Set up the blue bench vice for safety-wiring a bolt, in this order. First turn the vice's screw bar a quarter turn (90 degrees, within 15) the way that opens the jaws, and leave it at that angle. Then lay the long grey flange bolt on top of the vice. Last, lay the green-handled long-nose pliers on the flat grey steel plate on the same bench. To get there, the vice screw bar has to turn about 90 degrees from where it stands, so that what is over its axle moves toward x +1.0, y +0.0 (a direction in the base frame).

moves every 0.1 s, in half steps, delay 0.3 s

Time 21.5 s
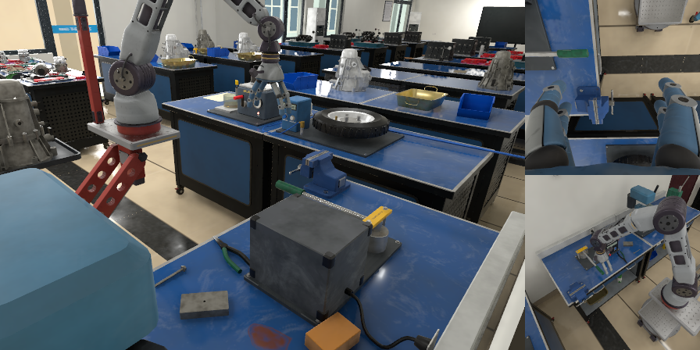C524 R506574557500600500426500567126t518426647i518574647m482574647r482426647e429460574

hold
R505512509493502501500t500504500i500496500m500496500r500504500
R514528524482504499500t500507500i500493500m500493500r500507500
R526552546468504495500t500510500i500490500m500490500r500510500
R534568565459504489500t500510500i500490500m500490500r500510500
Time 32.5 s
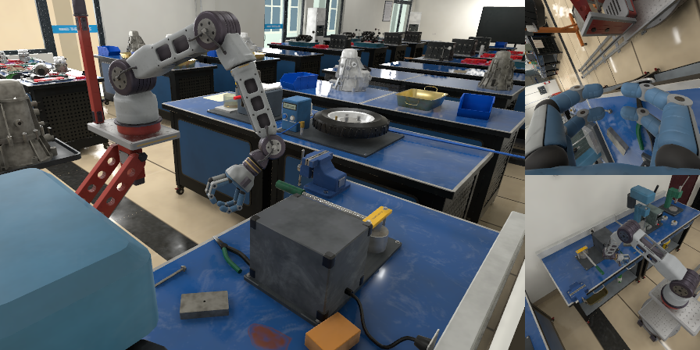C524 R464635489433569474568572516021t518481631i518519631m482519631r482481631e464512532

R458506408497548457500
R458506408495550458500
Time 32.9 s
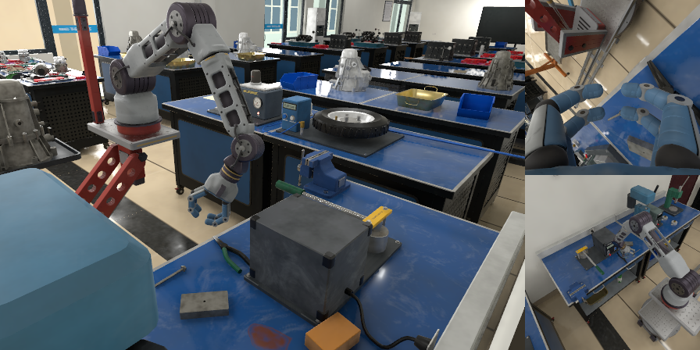C524 R457636471450587494586549488021t518481631i518519631m482519631r482481631e448507516

R460508414490548462500
R461508419490544465500
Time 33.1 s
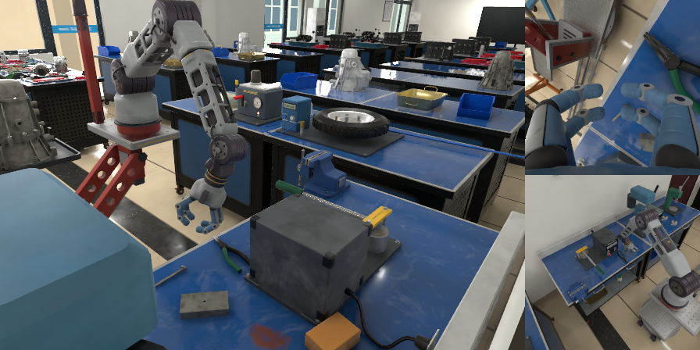C524 R453637461463593501589536472021t518481631i518519631m482519631r482481631e439506509

R465508433490536472500
R473506450491526479500
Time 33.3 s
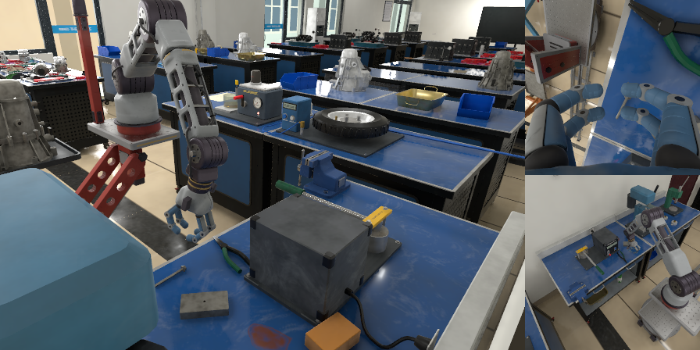C524 R449638452477597503587522456021t518481631i518519631m482519631r482481631e431506504

R483504472496516488500
R493502488
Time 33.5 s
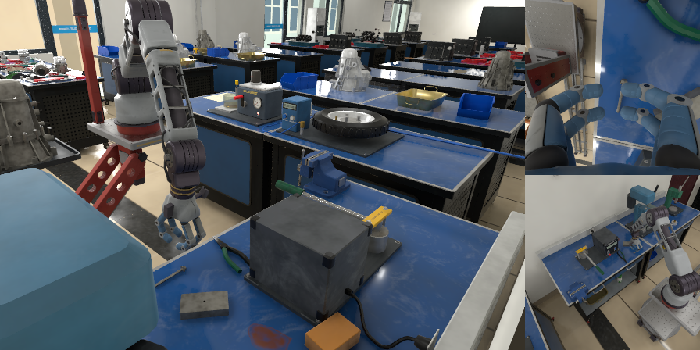C524 R446639444490599503580510441021t518481631i518519631m482519631r482481631e424507500

R499500498
hold
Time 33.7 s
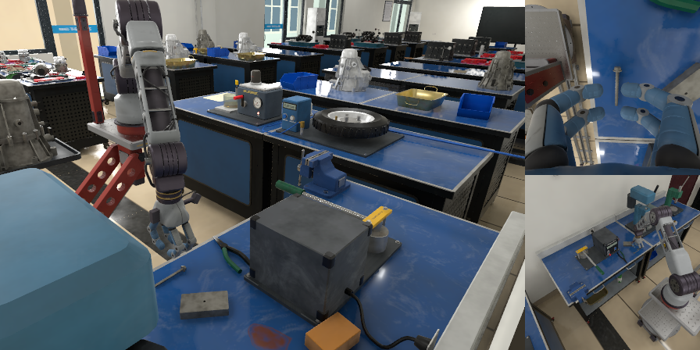C524 R443640438498600501575502433021t518481631i518519631m482519631r482481631e419508497

hold
R503520498
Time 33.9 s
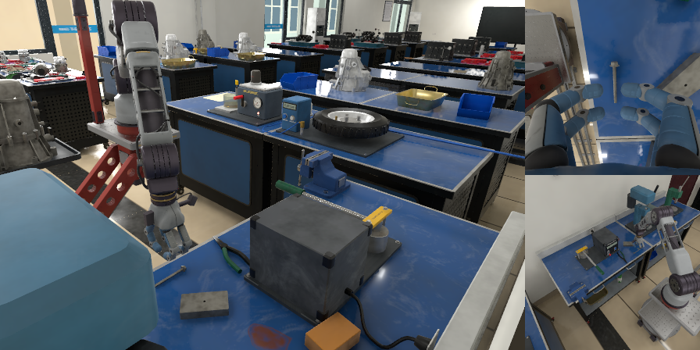C524 R442640437500600500572500431021t518481631i518519631m482519631r482481631e418508496

R503540495
R503560495
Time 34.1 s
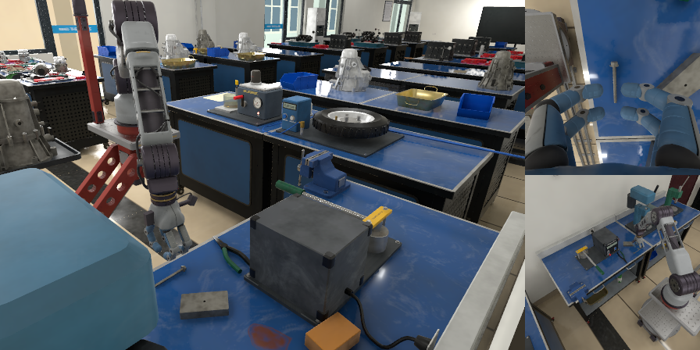C524 R442640437500600500572500431021t518481631i518519631m482519631r482481631e418508496

R503564495
R503564498500498500500
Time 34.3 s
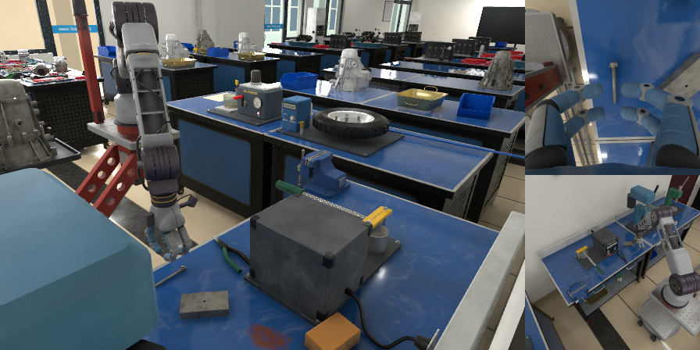C524 R442642436500600500573500431021t518481631i518519631m482519631r482481631e418509496

R500552500
R498538501
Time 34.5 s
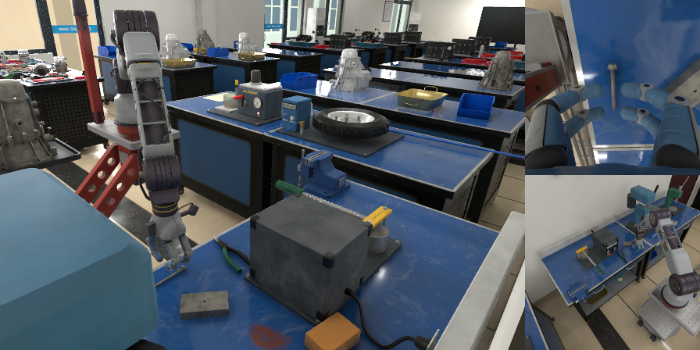C524 R443648436500600500573500431021t518481631i518519631m482519631r482481631e419513494

R500526500
R500514500
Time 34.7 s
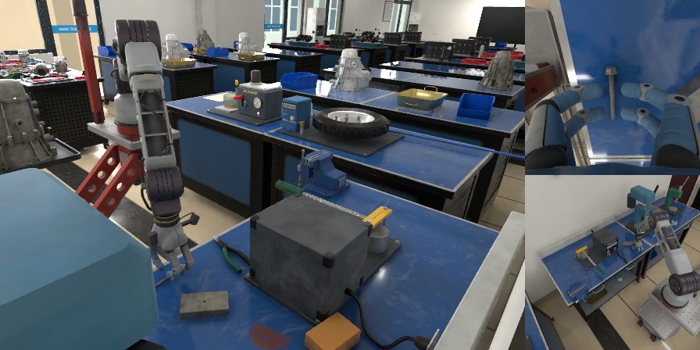C524 R443655436500600501573501432021t518481631i518519631m482519631r482481631e420519492

hold
hold
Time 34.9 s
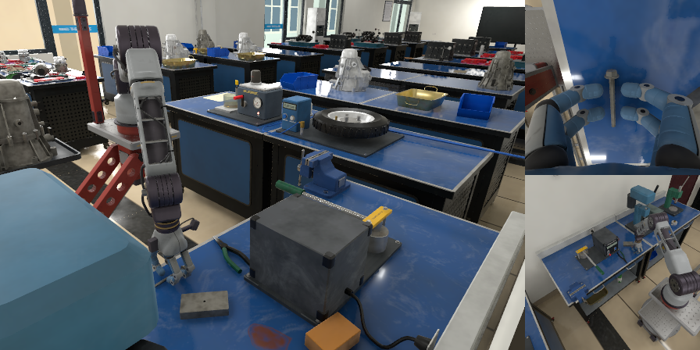C524 R443658436500600500573501432021t518481631i518519631m482519631r482481631e420522491

hold
Rt500502500i500498500m500498500r500502500
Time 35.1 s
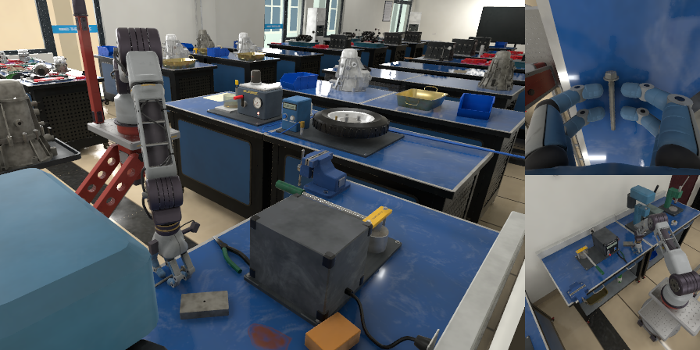C524 R443659436500600500573500432021t518481631i518519631m482519631r482481631e421523491

Rt500506500i500495500m500495500r500505500
Ri500495500
Ri500495500m500495500r500505500
Rt500503500i500495500m500495500r500505500
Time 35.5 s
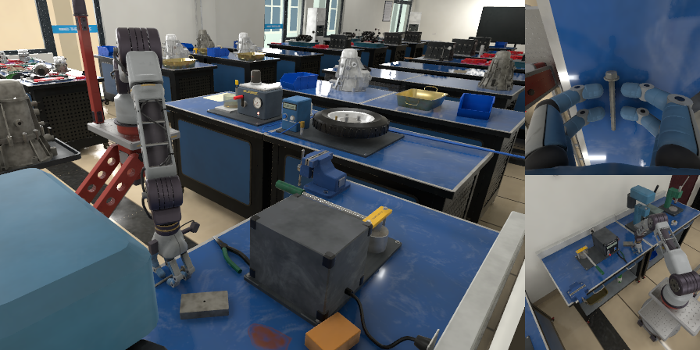C524 R443659436500600500573500432021t518482631i518519631m482518631r482481631e420523491

Ri500495500m500495500r500505500
Rt500503500i500495500m500495500r500505500
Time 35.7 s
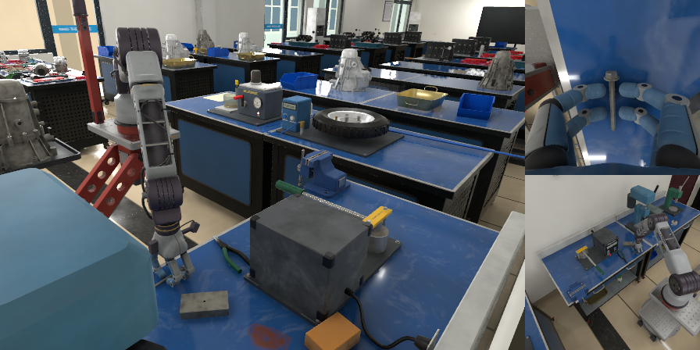C524 R443659436500600500573500432013t518486631i518515631m482515631r482485631e420523491

Rt500504500i500495500m500495500r500505500
Rt500501500i500500499m500500499r500500499
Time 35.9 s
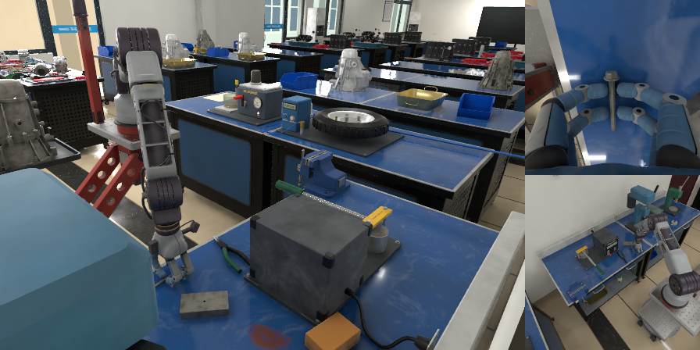C524 R443659436500600500573500432009t518487631i518513631m482513631r482487631e420523491

Rt500501498i500496497m500496497r500504497
Rt500503497i500493495m500493495r500507495
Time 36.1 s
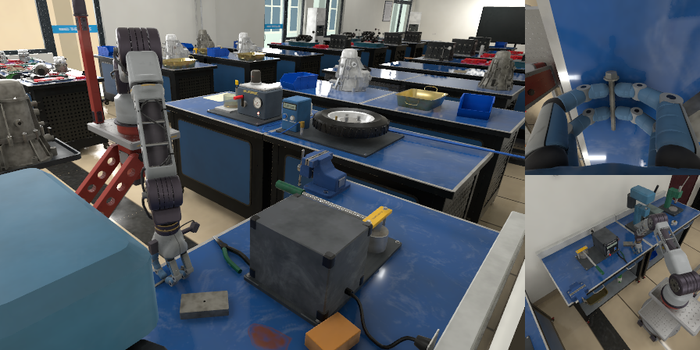C524 R443659436500600500573500432005t518489631i518510631m482510631r482490631e420523491

Rt500505496i500490494m500490494r500510494
Ri500491495m500491495r500509495
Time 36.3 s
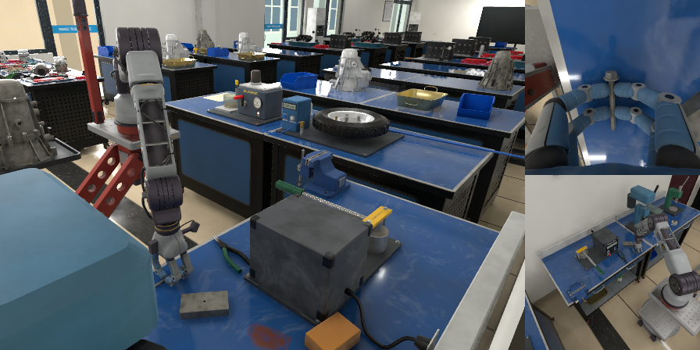C524 R443659436500600500573500432004t518490631i518510631m482510631r482490631e420523491

Ri500492496
R501496502
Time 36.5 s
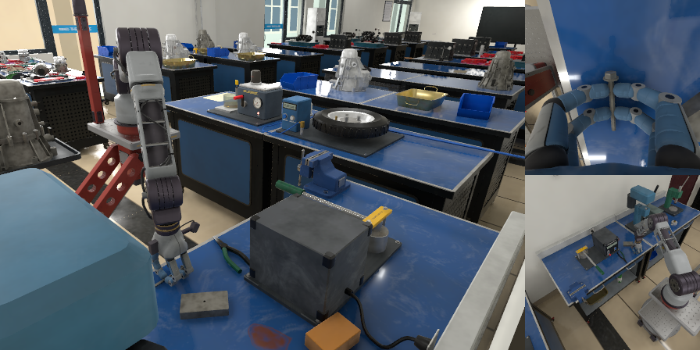C524 R443659436500600500573500432003t518490630i518509630m482509630r482490630e420523491

R501488502
R503476500
R503462500
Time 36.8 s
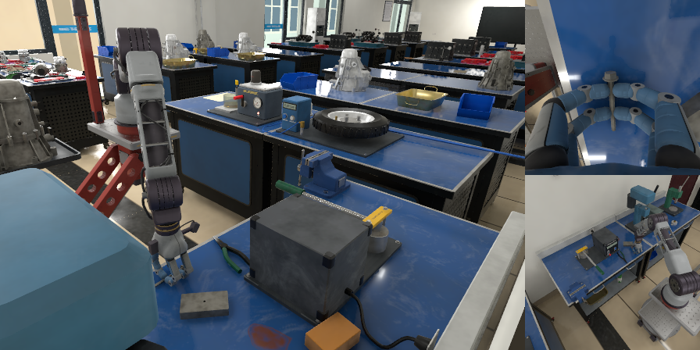C524 R443659436500600500573500432002t518490630i518508630m482509630r482491630e421523491

R502454503
R501458504
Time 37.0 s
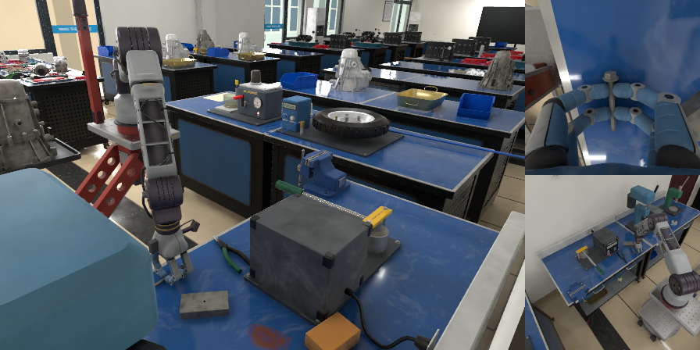C524 R443658436500600500573500432002t518490630i518508630m482509630r482491630e421522491

R501470502
hold
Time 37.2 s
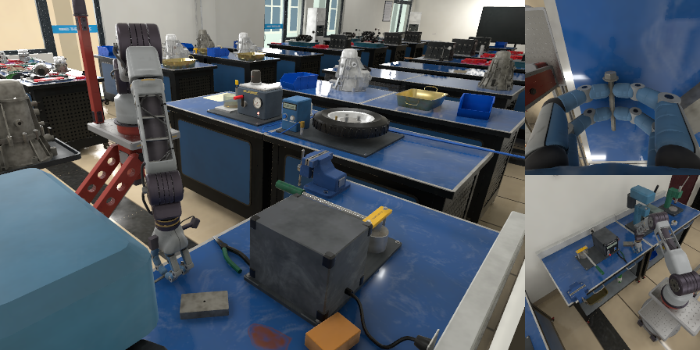C524 R443655436500600500573500432002t518490630i518508630m482509630r482491630e420520492

R500496500
hold
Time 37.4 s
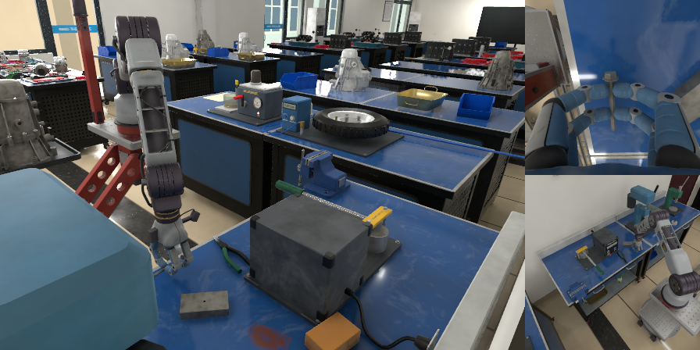C524 R443650436500600500573500432002t518490630i518508630m482509630r482491630e420516493

hold
R518496516
